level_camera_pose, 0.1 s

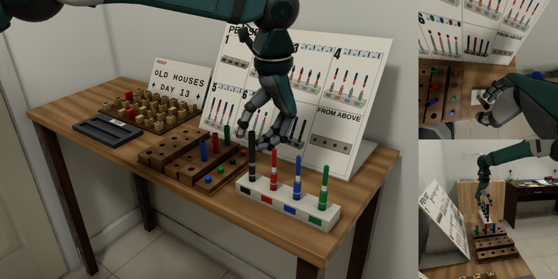R 61 328 592, -59 80 -9, 79 60 12, 32, tips 15 23 124, 24 70 126, 6 71 126. Camera 1257, -3 48 87, 100 7 0
R515582398441580491579560512032t500500500i500500500m500500500

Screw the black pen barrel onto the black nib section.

R515582398441580491579560512025t500504500i500494500m500494500
